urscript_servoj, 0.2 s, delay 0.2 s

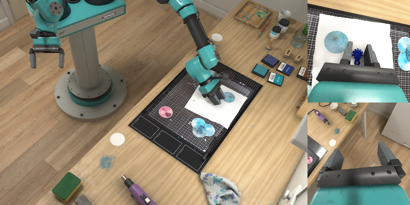R joints 0 18 121 65 -41 121, 564 -362 272, 71 -42 -57, -51 -86 0, 93. L joints 4 74 42 106 -23 64, 939 258 32, 74 24 -63, 30 -95 -1, 32. Camera 1461 -536 1175, -47 37 -80, 56 82 5
servoj([-0.0030, 0.3150, 2.1073, 1.1374, -0.7091, 2.1064]) # right
rq_move(3) # right
servoj([0.0767, 1.2939, 0.7394, 1.8496, -0.4089, 1.1190]) # left
rq_move(167) # left

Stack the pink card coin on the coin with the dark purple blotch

servoj([0.0739, 1.2808, 0.7482, 1.8580, -0.4124, 1.1111]) # left
rq_move(134) # left
